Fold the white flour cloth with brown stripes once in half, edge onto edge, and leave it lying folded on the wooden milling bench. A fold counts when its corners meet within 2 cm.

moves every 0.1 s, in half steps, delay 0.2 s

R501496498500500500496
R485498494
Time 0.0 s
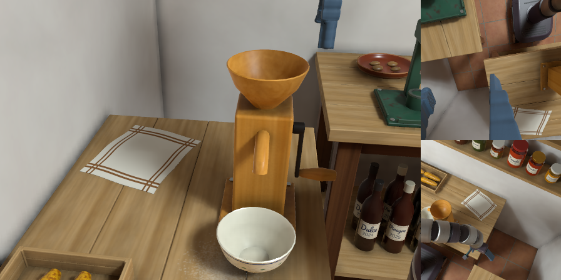C532 R569591497500600500486500401116e587476453

R461502489500502500489
R434504484502506501500
R412506480501508502482
R403510477501508502500
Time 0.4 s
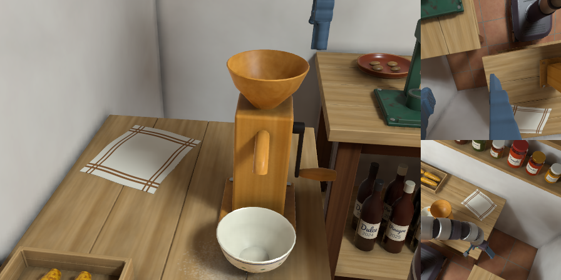C532 R564592496500600500484500401116e584476453

R401512477501506502492
R401514475501506502500
R401516475503508505493
R404516474503508505500
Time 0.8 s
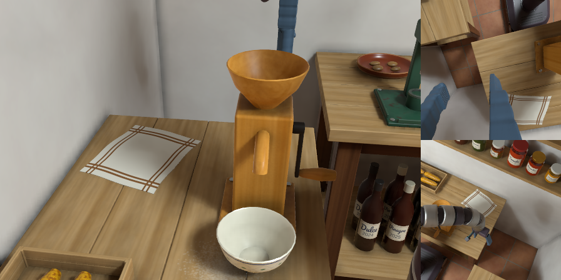C532 R542594491500600500479500402091e568479450

R404516472503508505494
R405520470501508504500
R404524472501506504493
R404524472503506505500
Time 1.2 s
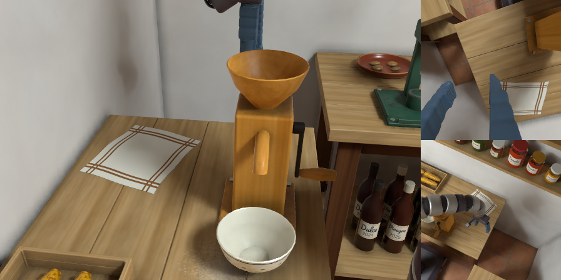C532 R521599486499600501473501404078e553484446

R405524470503508505493
R407528470503508505500
R407530470503508505500
R410532467503508505500
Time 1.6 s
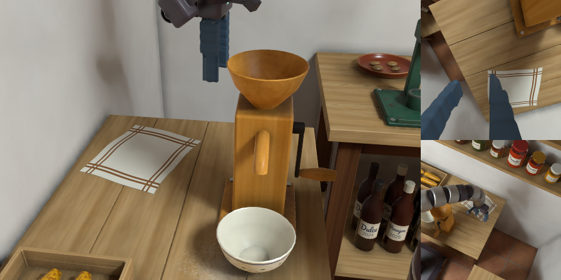C532 R499605480498600501467500405064e537493442

R410534465503506505500
R413538468505506505500
R415542468505508505500
R423540471503508505500
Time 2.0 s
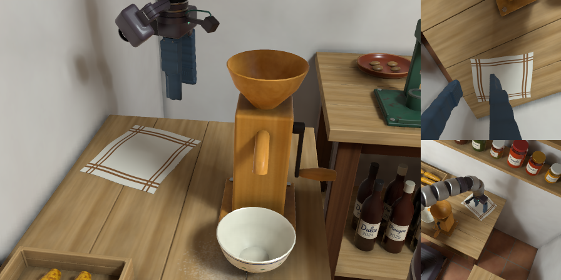C532 R479613473497600502462501407064e522504437

R441536473503504505500
R463522484503502505500
R487508494503502505500
R498496501
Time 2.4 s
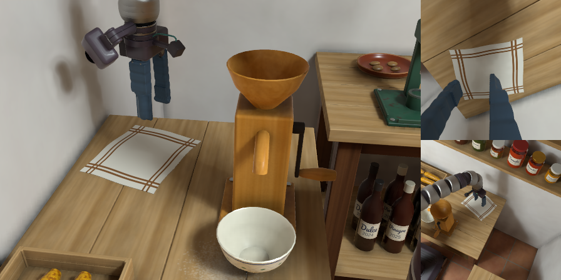C532 R464622466497600503458501409064e511518432

hold
hold
hold
hold
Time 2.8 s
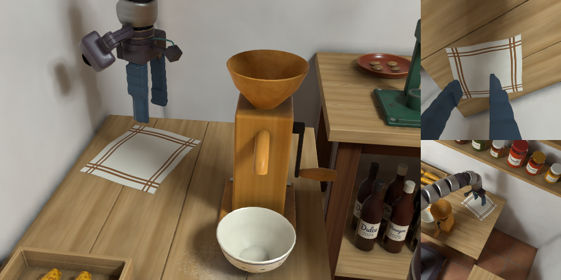C532 R463622466495600504458501409064e511519431

R505494497
hold
hold
hold
R495536495
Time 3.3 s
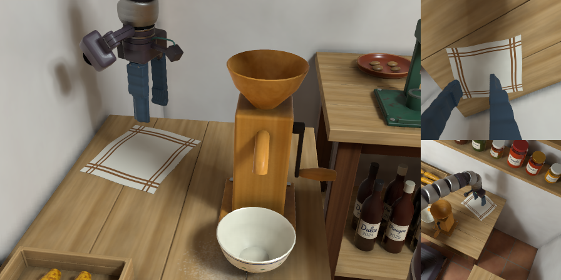C532 R464622466494600504458501409064e511518431

R489574493501502502500
R486592492503502505500
R485584494
R489566495503500505500
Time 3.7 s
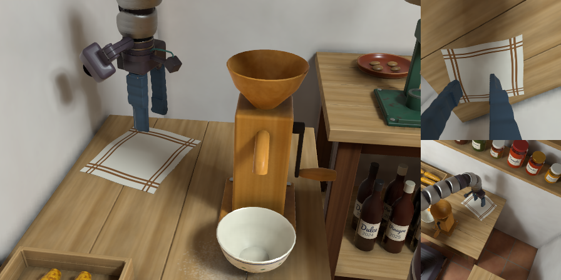C532 R463631466495600504457501410064e510525431

R495546496
R501530496
R501520498
R500512500
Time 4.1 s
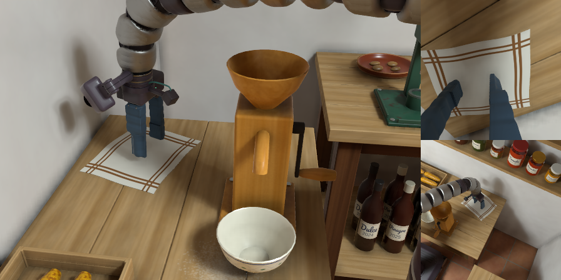C532 R460646465493600505457501410064e508538431

R501508498
R501502498
hold
hold
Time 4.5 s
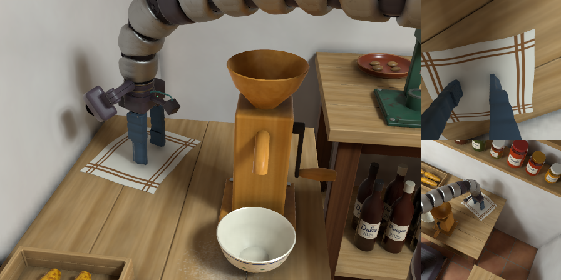C532 R460650465493600505457501410064e508541431

R507502491499500498500
R514504481497500495500
R523504469494500490500
R530506460491500487500
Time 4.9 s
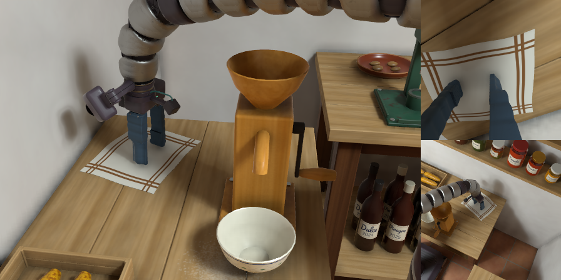C532 R460650465493600505457501410064e508541431

R533504457
R535504456
R536504454499500498500
R533504455
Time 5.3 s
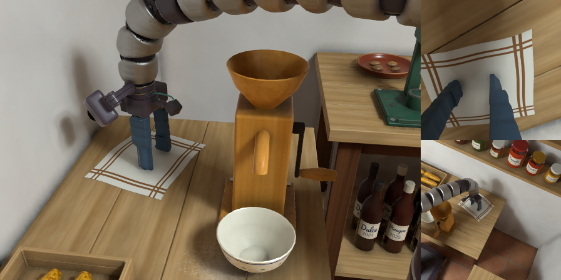C532 R465650458499600501457500410064e507538430

R527504464
R523500471
R512486485
R505466491
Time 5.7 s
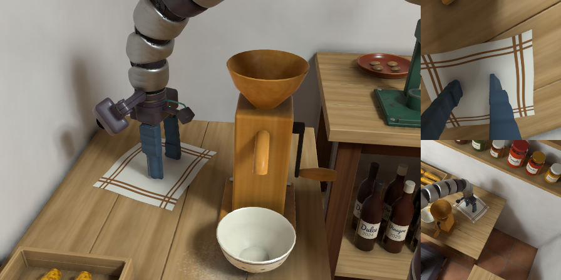C532 R471650451499600501457501410064e509530426

R496450491498500499500
R490448483496500501500
R477444469494500500500
R465440455494500500500
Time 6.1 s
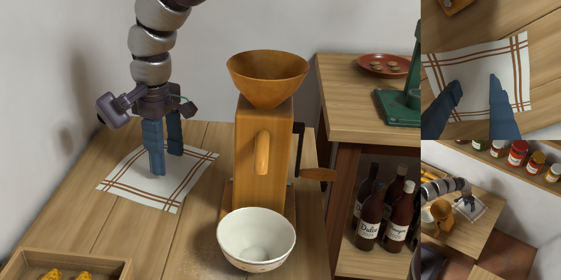C532 R473645448499600500457500410064e509524424

R455446444493500502500
R454456440493500502500
R459468447
R470478457496500501500
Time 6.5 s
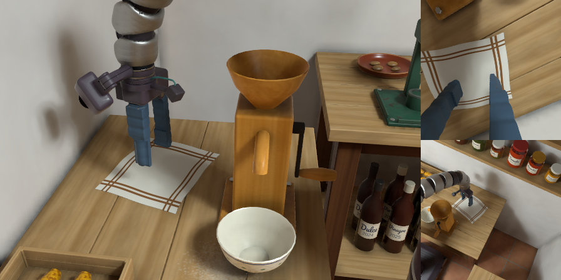C532 R466633439498600496456496410064e508516419

R486488475
R496494493
hold
hold
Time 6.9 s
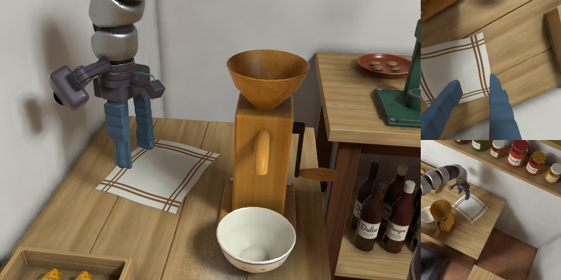C532 R459628430497600494457493410064e504515414

hold
hold
R501494498
hold
R501496498
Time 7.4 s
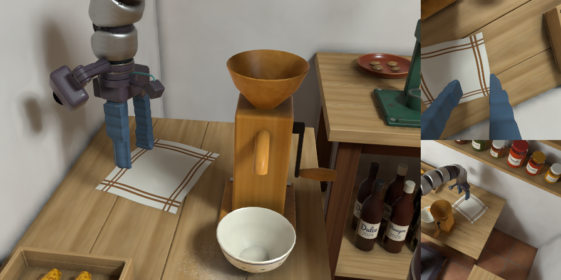C532 R458628430497600493457493410064e504515414

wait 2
R501496498
R496512501
R485540502500498500500
R479562502499496502500
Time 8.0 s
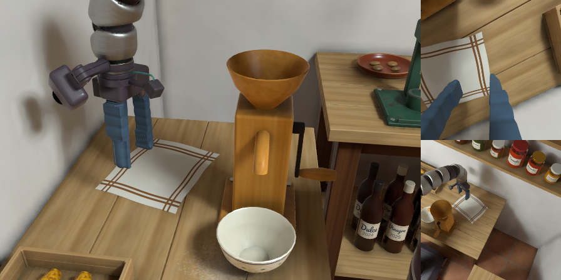C532 R458628430497600493457493410064e504515414

R479570502
R485562502501498502500
R494550498
R499534498
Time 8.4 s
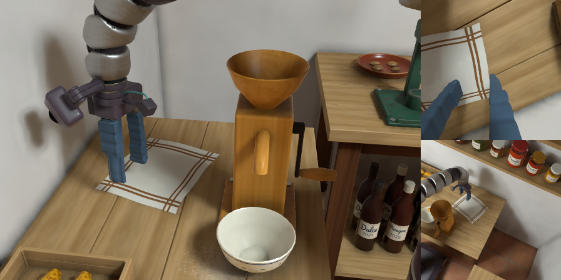C532 R454640431497600493458492410064e501529416

R503526497
R504518499
R502510499
R503506497
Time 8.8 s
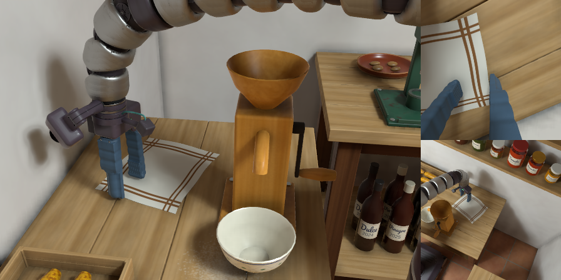C532 R453649431497600493459492409064e500538416

R503506497
hold
hold
R504504499496500501493
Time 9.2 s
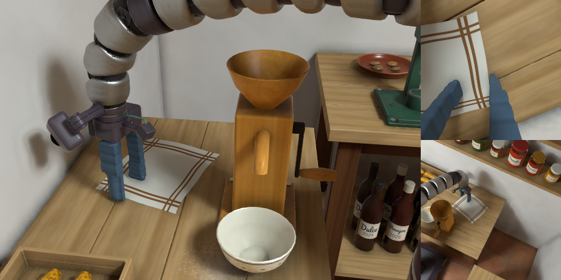C532 R453650432497600494459494409063e500538416

R505502504496500501487
R507502506
R508502508498500501491
R511502513498500501500
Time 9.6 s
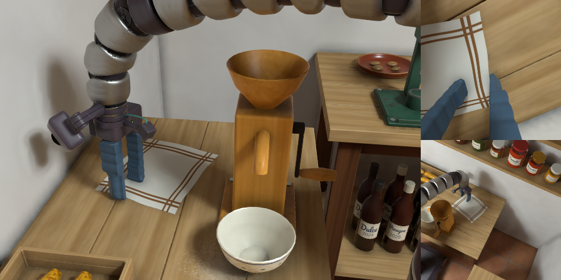C532 R453650433497600494459494409050e500539416

R509500513495500503492
R510498515493500502500
R511498520493500502493
R512498518495500503500
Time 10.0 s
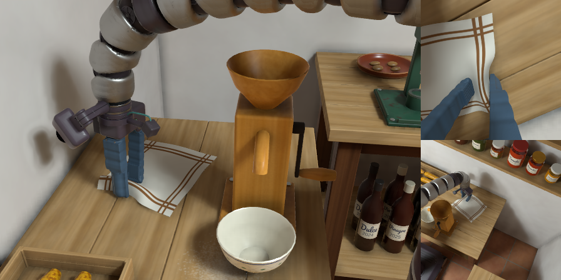C532 R454651435496600493459492409033e501539419

R511498520496502501492
R511496520498502501500
R511496520500500500492
R509496519
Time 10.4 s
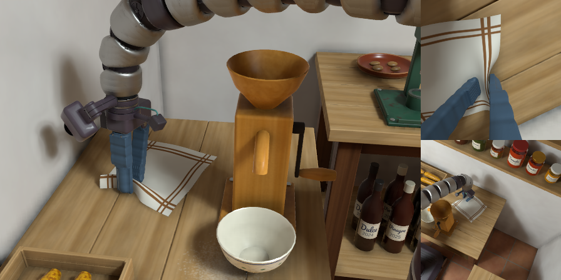C532 R456651438495599488459487410018e504540424

R507496512502500501490
R506496510506500500500
R504492507505500497500
R502474501505500497500
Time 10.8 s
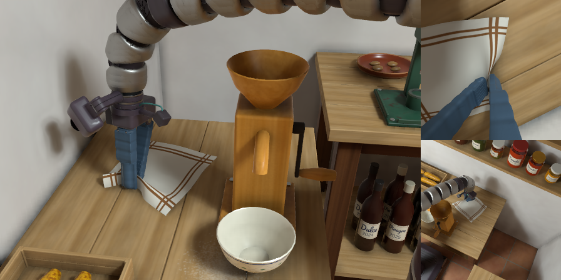C532 R458651442494599488459487410003e505540426

R505454505505500497500
R513440522
R521446537502500499500
R515464529
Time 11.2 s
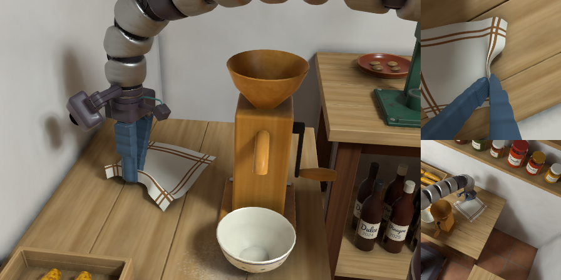C532 R458646444496600492459491409002e505535425

R506486510501500498500
hold
hold
hold
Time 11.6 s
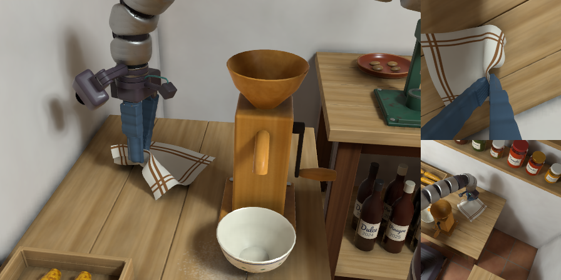C532 R461638449496600493459492409002e507529428

hold
hold
hold
hold
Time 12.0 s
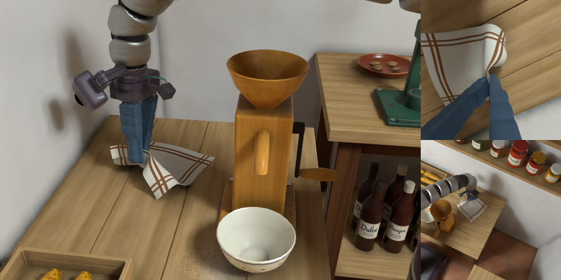C532 R461639449497600493459492409002e507530428

hold
hold
hold
hold
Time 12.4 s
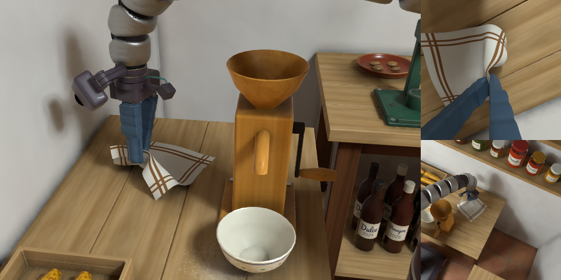C532 R461639449497600493459492409002e507530428

hold
R510490517500502500500
R520484534500504500500
R520486539500504500500
R518494534
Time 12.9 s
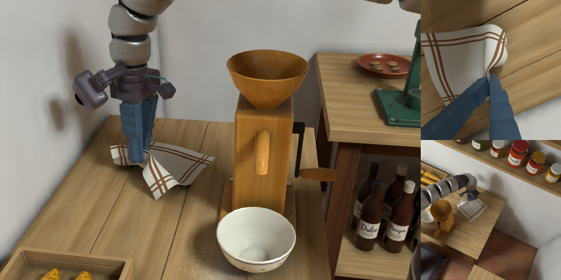C532 R461638451497600493458493409002e507529428

R514504531
R512508532501500502500
R512516530503500503500
R513524527503500503500
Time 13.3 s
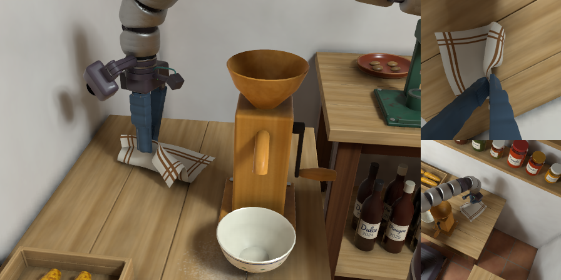C532 R465638459497600493457492410002e510531434

R511528522503500503500
R509528519503500505500
R506526514
R504520507501500502540
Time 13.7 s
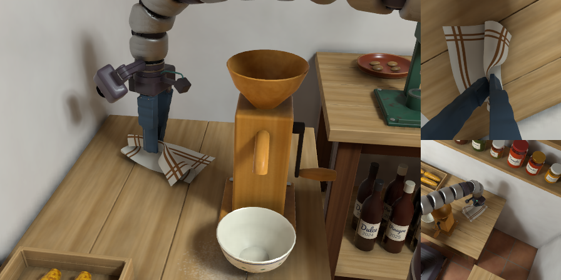C532 R467643465495600494457493410002e512536437

R501512502502500501540
R500504500502500501540
R501496498502500501530
hold
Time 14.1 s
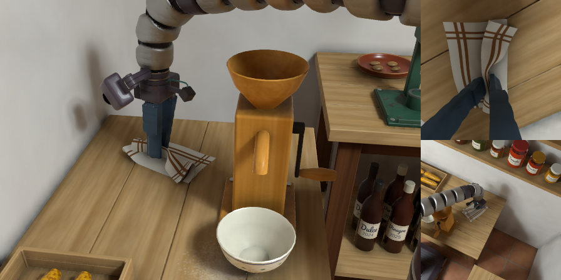C532 R468648468494600495457492410020e513541439

hold
R502494501502500501510
R506494510504500501500
R510494517506500500500
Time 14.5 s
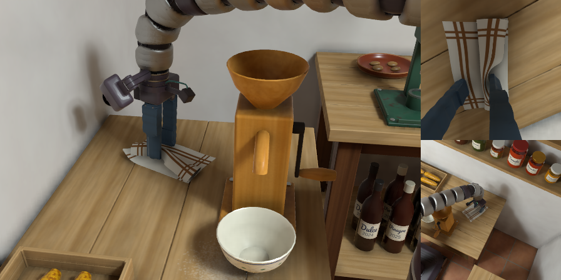C532 R468648468494600495457493410050e513540439

R515490523507502498500
R513486522507502498500
R514484525507500498500
R515486527507500496500
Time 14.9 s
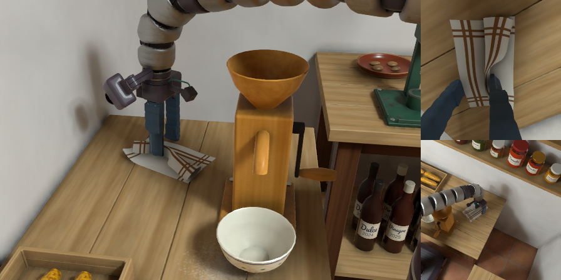C532 R470648471494600499457497410060e514539439

R517488529509500496500
R517488529509500496500
R518478526506500500500
R515470523504500501500
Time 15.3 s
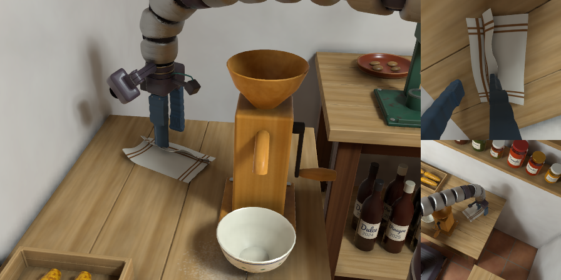C532 R473645478496600505457502410060e514537440

R509476513
hold
hold
hold
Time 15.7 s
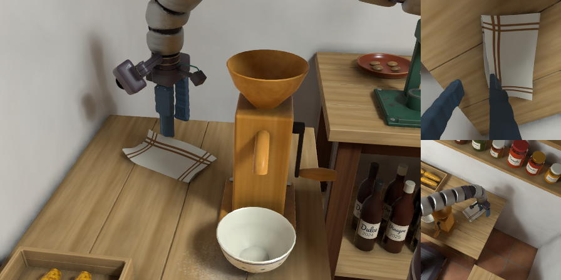C532 R476641483496600507457505410060e516533441

hold
hold
R502472494500500500508
R502446486498500499520
R504426470494500498500
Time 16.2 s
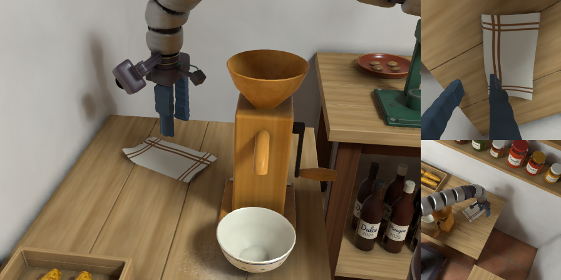C532 R476641482497600507457505410060e516534441

R506422450493500496516
R505426435493500494500
R507434429491500493510
R507448438491500495500
